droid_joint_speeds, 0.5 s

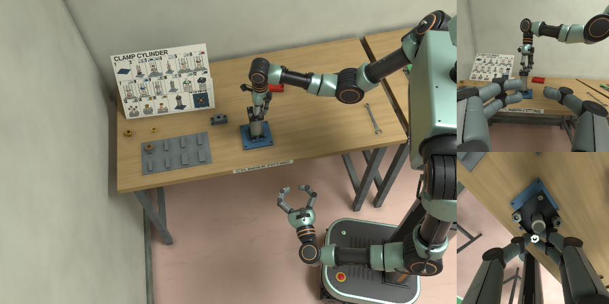R joints 34 0 68 1 -101 104, 590 -238 1040, 0 1 -100, -25 -97 -1, 3, tips 0 -10 146, 12 11 147, -12 9 147. L joints -11 11 84 114 -73 -20, 422 94 1080, 37 -92 11, -93 -37 0, 29, tips 0 24 129, 12 -23 131, -12 -23 131. Torso joints 943. Base. Camera 395 754 2317, 19 -52 -84, -97 -21 -9

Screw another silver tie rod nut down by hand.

[0.01, 0.00, -0.01, -0.01, 0.02, 1.20, 1.00, 0.000, 0.008, -0.004, 0.000, -0.010, -0.004, 0.000, -0.004, -0.002, 0.00, 0.00, 0.00, 0.00, 0.00, 0.00, 0.77, 0.000, 0.000, 0.000, 0.000, 0.000, 0.000, 0.000, 0.000, 0.000, 0.000, 0.000, 0.000, 0.000]
